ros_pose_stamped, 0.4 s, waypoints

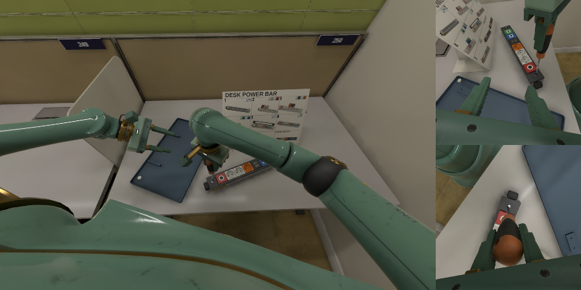R 347 109 959, 1 -1 -100, 30 95 0, 33. L 374 278 999, 34 -75 -57, -94 -19 -30, 55. Base. Head 16 54. Camera 117 20 1425, 56 16 -81, 27 -96 0
right_pose: {position: {x: 0.3474, y: 0.1091, z: 0.9587}, orientation: {x: 0.154, y: 0.988, z: -0.002, w: 0.006}}
right_gripper: {position: 0.0327}
left_pose: {position: {x: 0.3741, y: 0.2781, z: 0.9990}, orientation: {x: 0.644, y: -0.610, z: 0.428, w: 0.175}}
left_gripper: {position: 0.0547}
base: {forward: 0.0000, left: 0.0000, turn_left: 0.000}
head: {pan: 0.275, tilt: 0.949}

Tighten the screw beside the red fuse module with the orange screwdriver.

right_pose: {position: {x: 0.3474, y: 0.1114, z: 0.9590}, orientation: {x: -0.307, y: 0.952, z: -0.004, w: 0.006}}
right_gripper: {position: 0.0228}
left_pose: {position: {x: 0.3740, y: 0.2783, z: 0.9987}, orientation: {x: 0.643, y: -0.611, z: 0.428, w: 0.176}}
